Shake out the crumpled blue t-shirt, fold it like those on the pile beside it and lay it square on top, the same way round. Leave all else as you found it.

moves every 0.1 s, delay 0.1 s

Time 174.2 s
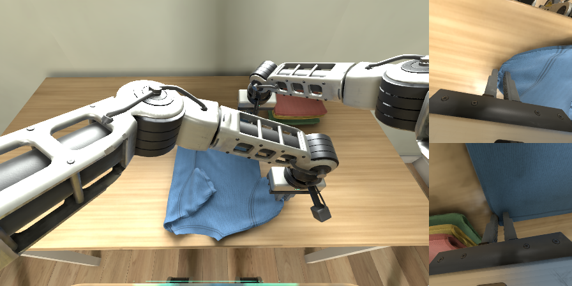C554 R530630374500596530400500500013e570547306 L544630299499600500400499500012e476550298 E500554

R498502500 L497502500
R498502500500500500495 L498502500500500500495
R498502500 L498503501
L498503501
R499502500
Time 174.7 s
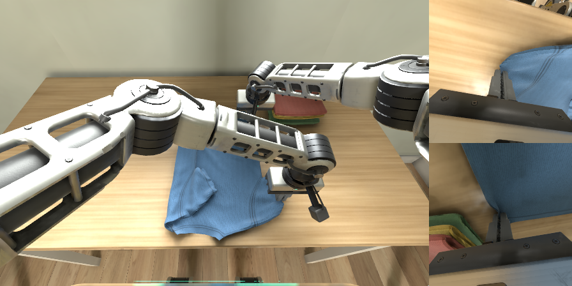C554 R529630374500595530400500500003e570547306 L543630299500600500400500500003e475550299 E500554

L498502501
hold
R500503500
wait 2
R499500500 L498496501
R498496500 L497488501500500499500
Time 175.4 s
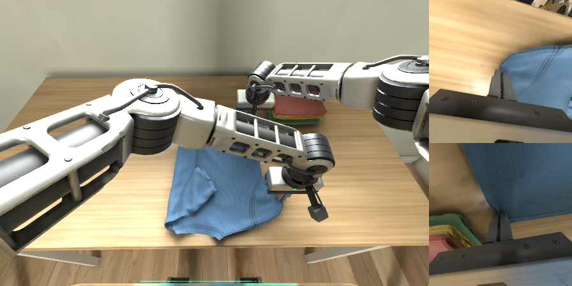C554 R529630374500595530400500500003e569547306 L542629299500600500400500500003e475550299 E500554

R498491500 L495478500500500498500
R497486500 L492472499499500498500
R496486500499500499500 L490472499499500498500
R494488500 L489475500500500498500
R493490500 L488478500500500497500
